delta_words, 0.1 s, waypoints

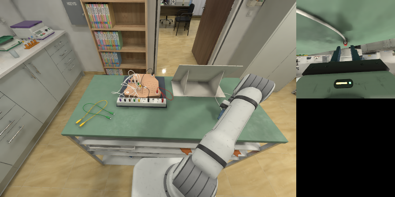R 490 661 408, -54 58 -61, 75 0 -67, 32. Base. Head 0 48. Camera 690, 0 74 67, 100 0 0

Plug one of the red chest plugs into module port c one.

R left 1 down 8 cw 2 B500500501 E498500
